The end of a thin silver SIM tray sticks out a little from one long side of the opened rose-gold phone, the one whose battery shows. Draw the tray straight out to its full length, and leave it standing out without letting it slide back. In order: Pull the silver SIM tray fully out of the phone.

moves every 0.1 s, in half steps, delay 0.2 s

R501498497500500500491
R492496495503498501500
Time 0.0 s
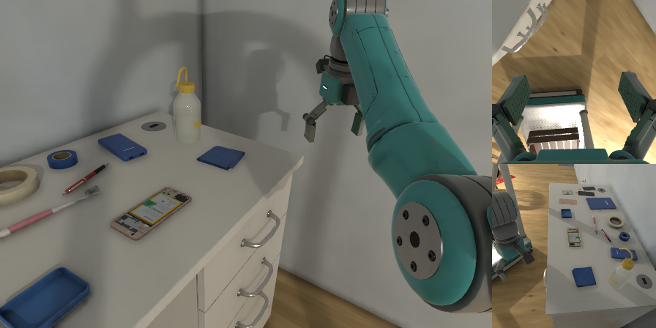C529 R545560397506599509596492526096

R477496491507494500483
R459498484513490501500
R440500477518486503483
R424498470519482504500
R412498466519482504489
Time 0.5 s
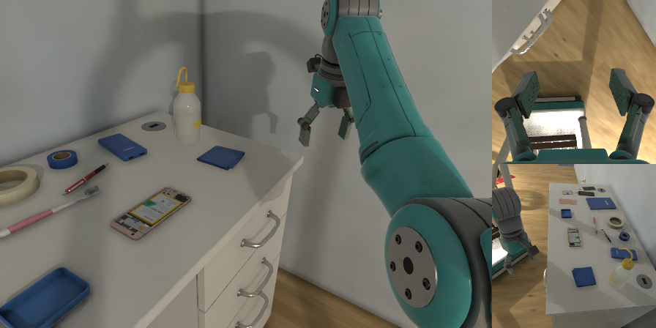C529 R538560395504599517595491531077

R408498464519482504500
R407500462517482504491
R407502462515482505500
R407504462513480506490
R408506464510480505500
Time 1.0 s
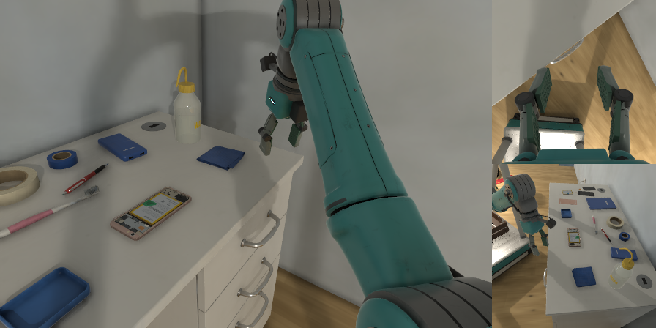C529 R514560385496594534589487545053

R410508463509482506490
R410508463507482507500
R409508461504480509491
R409512461500480514500
R411514462496478517500
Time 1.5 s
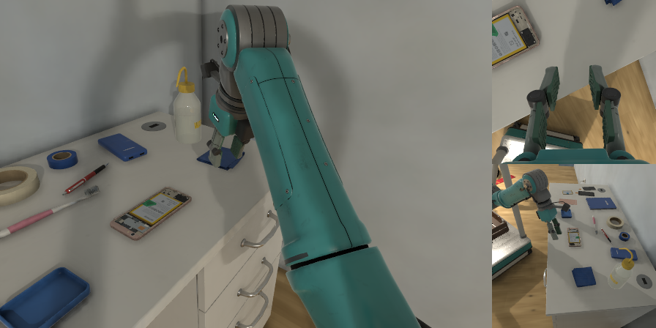C529 R488563375485590540580487559032

R412518464495476515500
R411522465495476515500
R411526465494478513500
R413530465496476512500
R427532471498478508500
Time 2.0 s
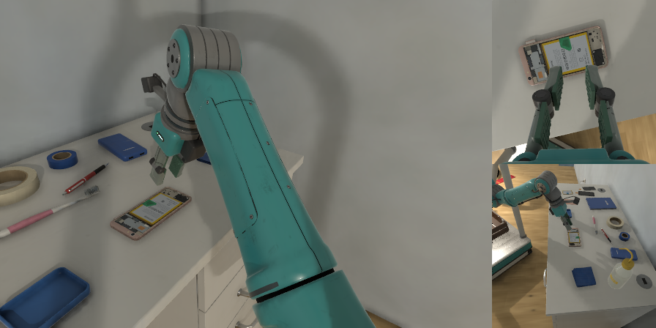C529 R463568365466588532567499575026

R443532477500482504500
R454528484503486501500
R469522492504492500500
R480514494503494501500
R488508496502496499500
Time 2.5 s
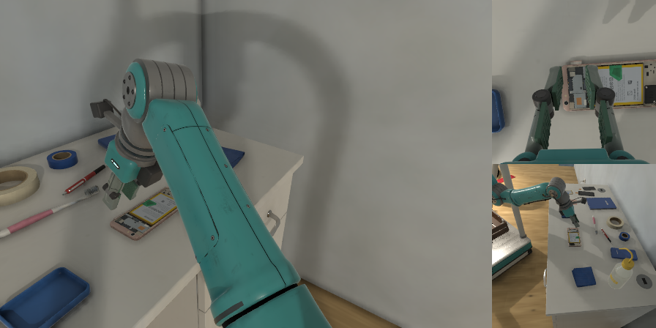C529 R446577359458587525553502585026

R494504499502498499500
R497500499
hold
hold
hold
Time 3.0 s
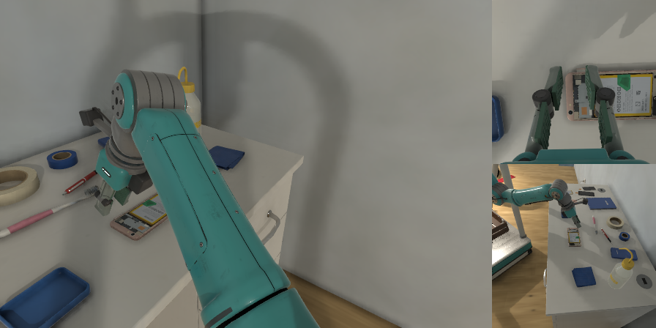C529 R443580359457587525551500586026

hold
hold
R503494498
hold
hold
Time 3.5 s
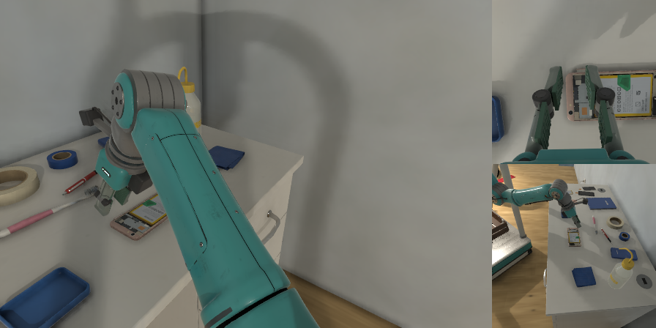C529 R443580359457587525551500586026

R500498500
R496502505
R495508510
R494516516
R493524519
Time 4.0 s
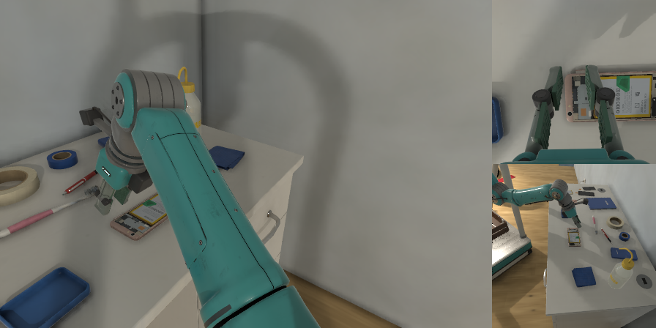C529 R443580360457587525551500586026

R494522513
R499520506
R501514502
R502510499
R501506497
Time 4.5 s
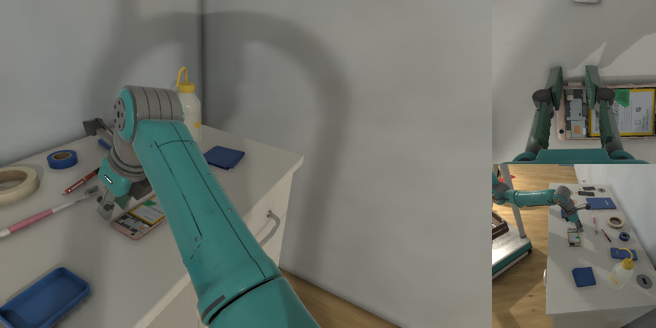C529 R441586364457587525551500586026

R501504497
hold
hold
hold
R500496500
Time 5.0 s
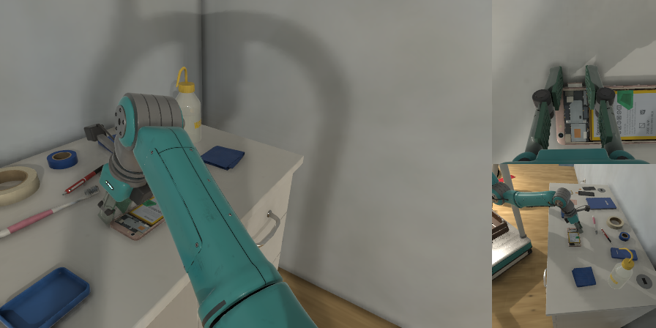C529 R441588363457587525551500586026

R500494500500500500488
hold
hold
hold
hold
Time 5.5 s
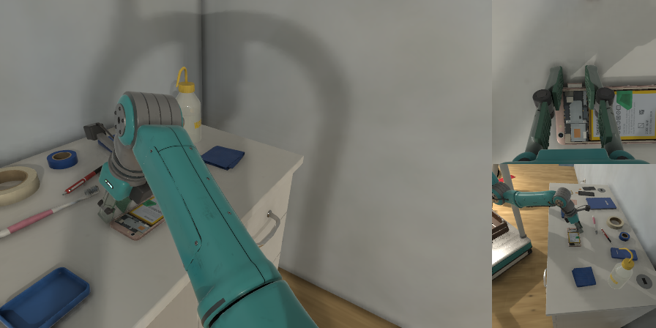C529 R441588364457587525551500586021

hold
R501498497500500500496
hold
hold
hold
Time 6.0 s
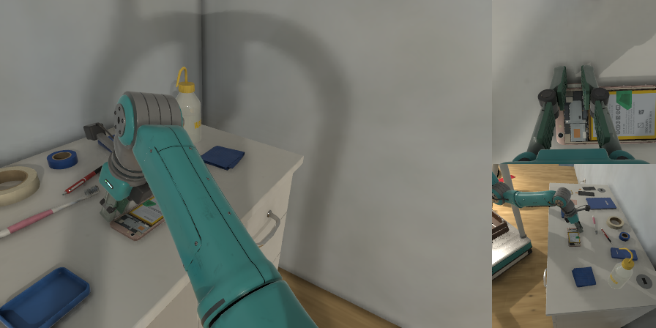C529 R441588363457587525551500586017

R500498500
R498498501
R495498503
R493498504
R492498505
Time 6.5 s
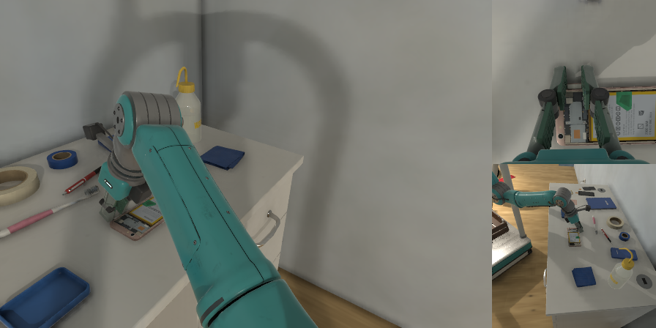C529 R440588364457587525551500586017

R489498505
R491498504
R492498503
R495498503
hold
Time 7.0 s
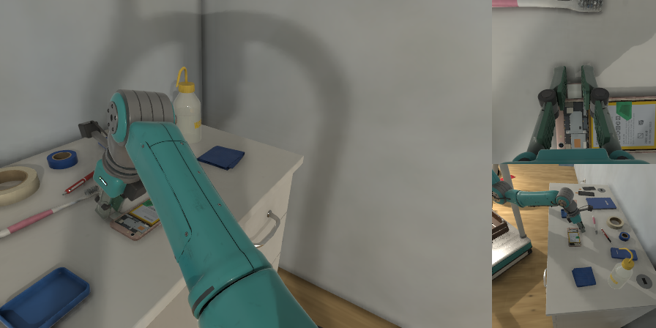C529 R438588365458587525551500586017

R497498499
R499498498
hold
hold
R502498499500500500515
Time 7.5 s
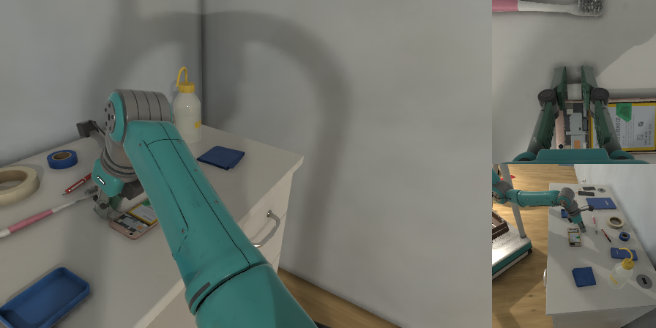C529 R437588366458587525551500586017

R500498500500500500504
hold
hold
hold
hold
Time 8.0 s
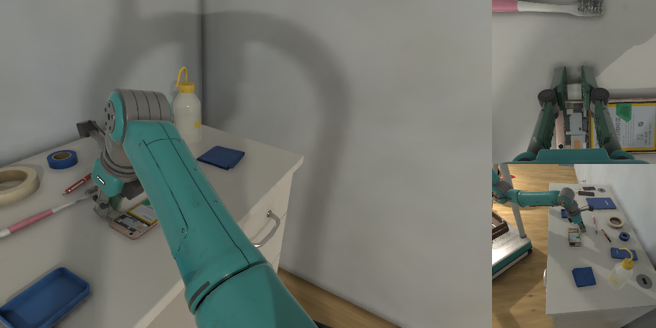C529 R437588366458587525551500586020

R501496497501500502505
hold
hold
hold
hold
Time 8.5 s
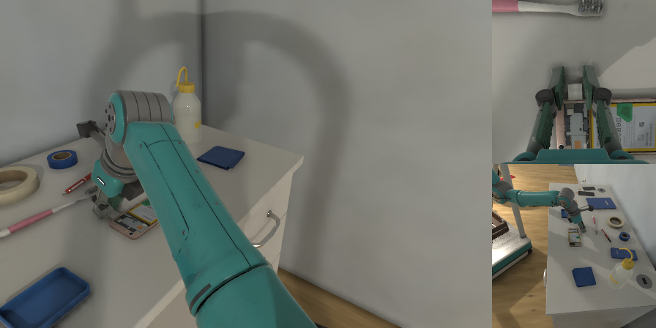C529 R437588366457587525551500586023

hold
R502492499
R502482499
R505468497500500500523
R509456492
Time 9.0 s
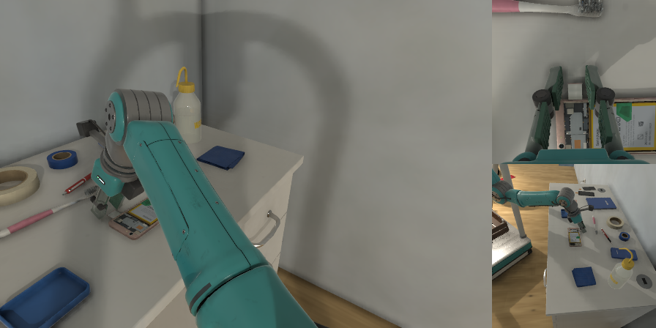C529 R437587366457587525551500586026

R519446488500500500540
R531442482500500500540
R538448478500500500540
R535458480499500498540
R526470485499500498540
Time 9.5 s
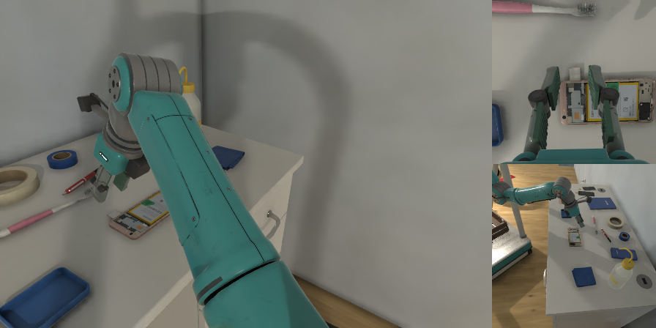C529 R442574363457586526551500586040

R517482489500500500530
R510492494
R503496498
hold
hold
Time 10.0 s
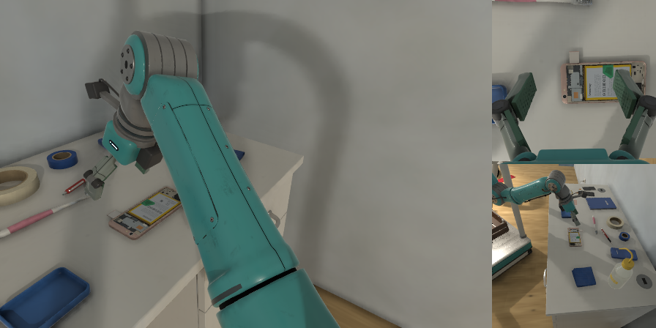C529 R447569360457587526551500586094

hold
hold
hold
hold
hold
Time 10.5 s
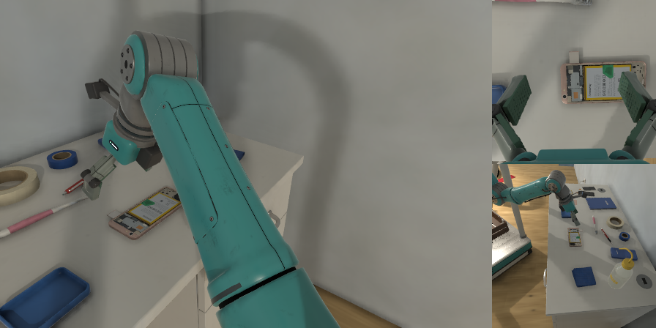C529 R447569360457587526551500586096

hold
hold
hold
hold
hold
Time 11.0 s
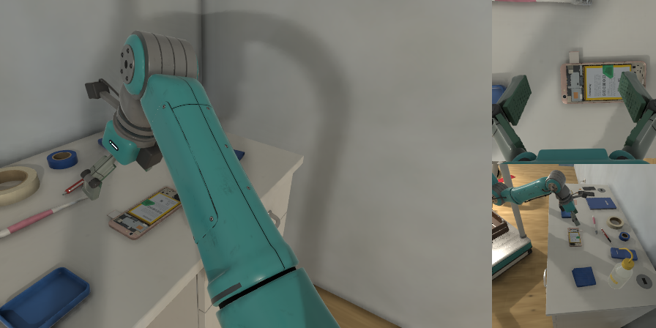C529 R447569360457587526551500586096

hold
hold
hold
hold
hold
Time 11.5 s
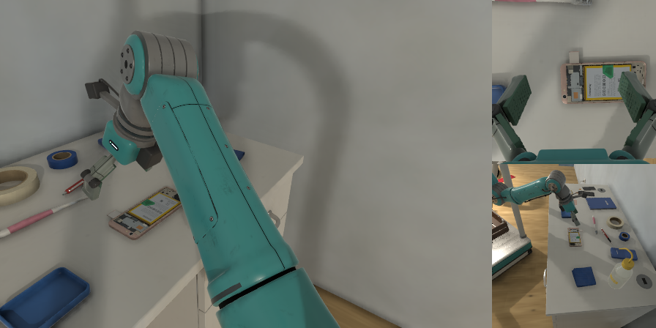C529 R447569360457587526551500586096

hold
hold
hold
hold
hold
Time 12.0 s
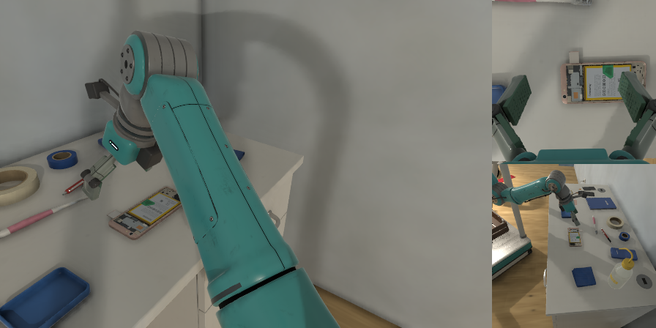C529 R447569360457587526551500586096

done
